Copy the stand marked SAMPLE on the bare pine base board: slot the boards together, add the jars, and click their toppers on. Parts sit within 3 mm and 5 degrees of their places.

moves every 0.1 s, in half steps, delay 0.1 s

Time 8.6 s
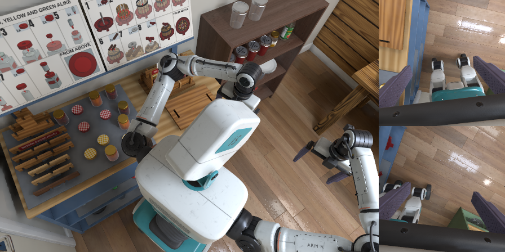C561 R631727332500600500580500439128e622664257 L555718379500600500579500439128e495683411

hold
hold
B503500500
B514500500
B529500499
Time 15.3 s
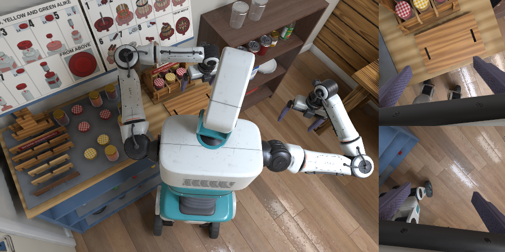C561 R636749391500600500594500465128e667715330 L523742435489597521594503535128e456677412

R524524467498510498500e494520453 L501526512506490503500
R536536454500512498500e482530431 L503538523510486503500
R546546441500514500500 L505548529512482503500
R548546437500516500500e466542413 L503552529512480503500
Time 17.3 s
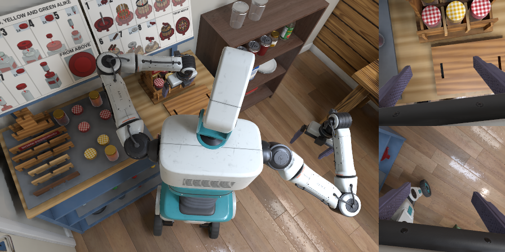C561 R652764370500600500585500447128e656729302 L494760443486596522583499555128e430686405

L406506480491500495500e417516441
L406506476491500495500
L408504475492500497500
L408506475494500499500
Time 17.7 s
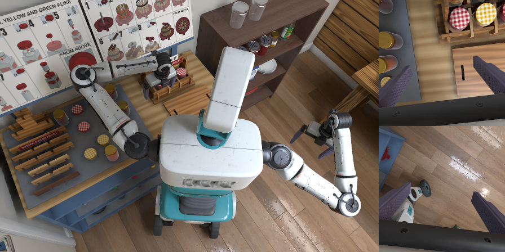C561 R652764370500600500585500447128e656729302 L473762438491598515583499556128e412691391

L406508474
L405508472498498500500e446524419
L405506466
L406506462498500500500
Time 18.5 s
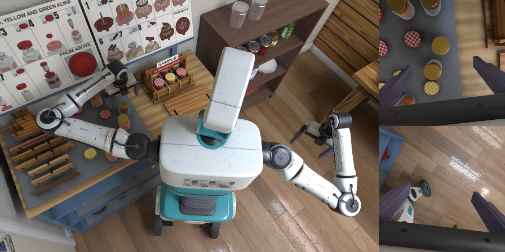C561 R652764370500600500585500447128e656729302 L432765424492599512583499555127e393706353

L406502464507498507500
L406502462509500507494
L406500460509500507500e509544412
L406498460509498509494
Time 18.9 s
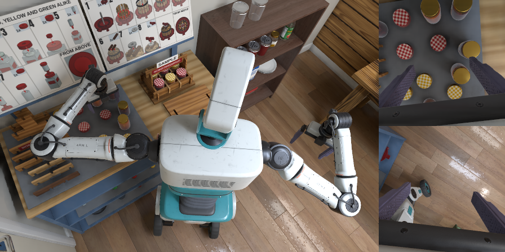C561 R652764370500600500585500447128e656729302 L411765416489598518583499555113e393715333

L406496460509498509500
L406496458509500507494e525538430
L408498459509500507500
L410500459511500509497
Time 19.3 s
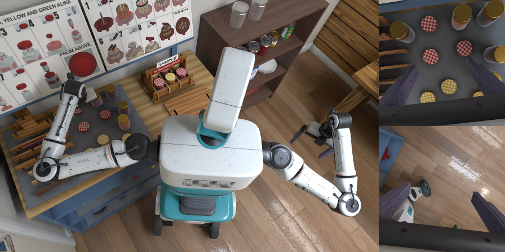C561 R652764370500600500585500448128e656728302 L391764407484595525583499556101e398723317

L408496459515500512500e532532439
L408494459518500514500
L408492460518500514500e539534448
L408490459518500514495
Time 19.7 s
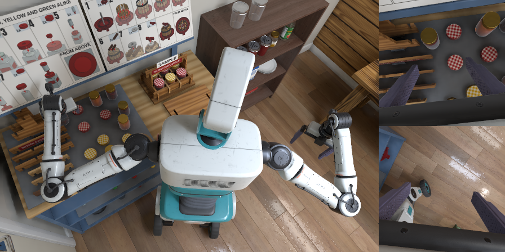C561 R652764370500600500585500447128e656729302 L371763398476590536583500555098e405730304

L409490457520502515500
L411490453520502515500e534532468
L411486453520500515500
L418486460518500514497
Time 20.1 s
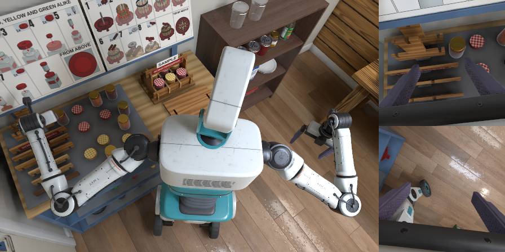C561 R652764370500600500585500447128e656729302 L351761388469581550584499554093e412736297

L435488468515500512500e514518498
L458492479509500507500
L479496491
hold
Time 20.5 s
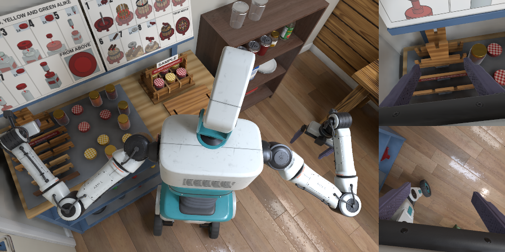C561 R652764370500600500585500447128e656729302 L338759382464574557585500553090e414738297

hold
hold
L498514504504500502500
L495528509507500505500
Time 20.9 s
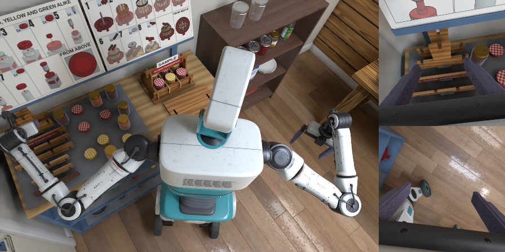C561 R652764370500600500585500447128e656729302 L338759383463573557584500553090e415739297

L488542519511498507500
L485554526513498508500
L480558532515500510500e518548516
L478554534515500510500
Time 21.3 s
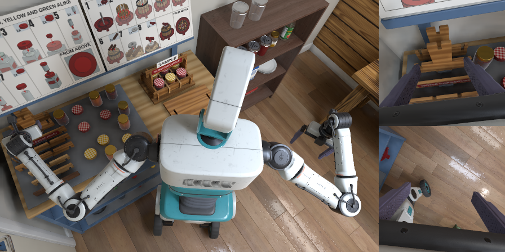C561 R652764370500600500585500447128e656729302 L335769387459566563584500554090e418747299

L475550539513498508500e502520516
L473548543509498507500e487492510
L472546545505500505500e474482517
L472540545
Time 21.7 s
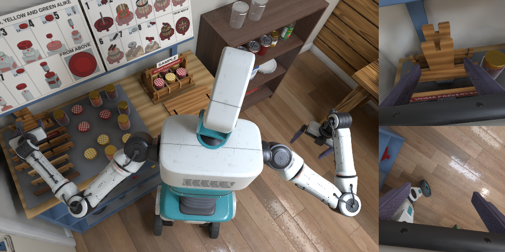C561 R652764370500600500585500447128e656729302 L329780396455558568584500555090e416748302

L475528537
L480518528
L490508515
hold
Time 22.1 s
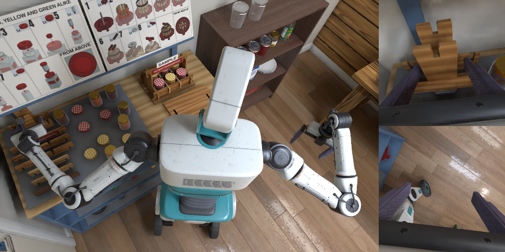C561 R652764370500600500585500447128e656729302 L325786404456557569584500554090e412748308

L500500500
L500500500500500500460
L500500500500500500460
L500500500500500500460
hold
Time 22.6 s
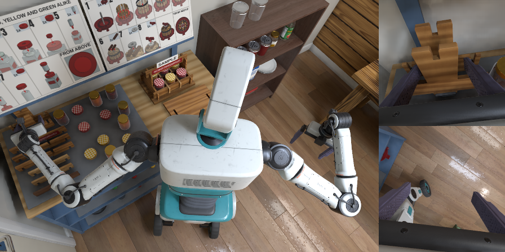C561 R652764370500600500585500447128e656729302 L324786404455557569584500554073e412748309

L500500500500500500460
L500500500500500500490
L500500500500500500490
L500500500500500500490
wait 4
L500482500
L500464498
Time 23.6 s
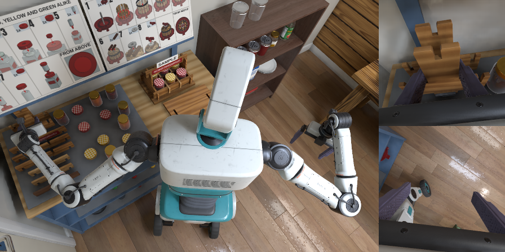C561 R652764370500600500585500447128e656729302 L325786404456557569584500554058e412748308

L500454500
R500500500 L500456500
L500456500
L503460494e499492496
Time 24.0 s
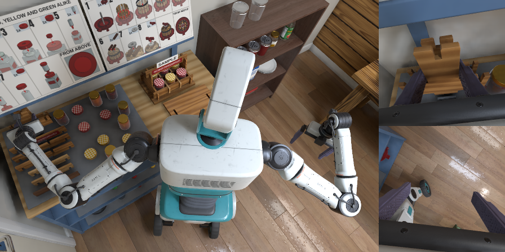C561 R652764370500600500585500447128e656729302 L324776404455557569584500554058e410744307

L512474481
L524492465
L541498443
L554492434500502500500
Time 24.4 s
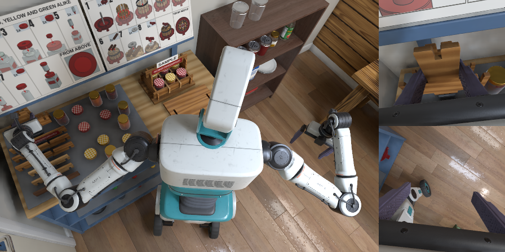C561 R652764370500600500585500447128e656729302 L328772398455557569584500555058e416745300

R500500500500502500500 L560486453500510500500e540478436
L561482477500518500500e516418431
L569478496500522500500e500374436
L585476514500524500500e498370453
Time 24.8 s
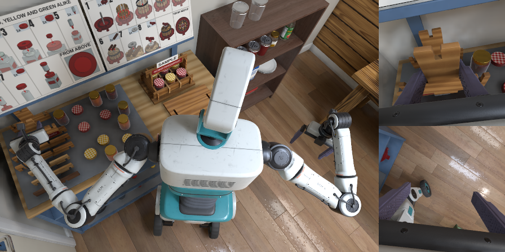C561 R652764370500600500585500447128e656729302 L341768389461557572588501547058e421729285

L593478530500528500500e499404476
L593488534500532498500e499446492
L586496535500536498500
L580496536502536500500e498518504
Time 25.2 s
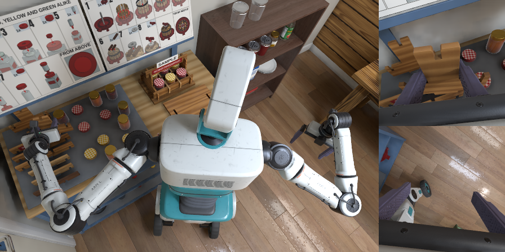C561 R652764370500600500585500447128e656728302 L361765395478558578596500527058e421716282

L576496534502536500500
R502500500 L577496532500536500500
L574496533500536500500
L574498533500534500500
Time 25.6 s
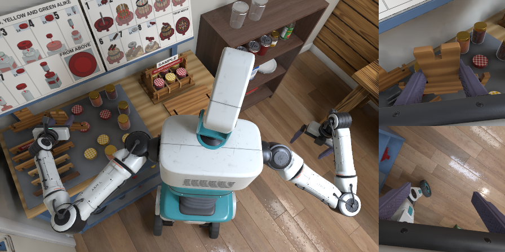C561 R652764370500600500585500447128e656729302 L379764402499557582600501500058e419720284

L573498531500534500500
L575496529500536500500
L579496530500536498500
L585498529498534498500
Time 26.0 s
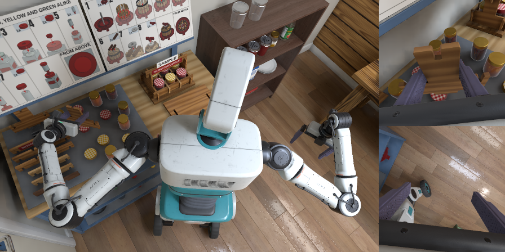C561 R652764370500600500585500447128e656729302 L395764409521557579597501474058e414723289

L593500528498534500500
L598500524500532500500
L600500522500530500500
L600500522500530500500
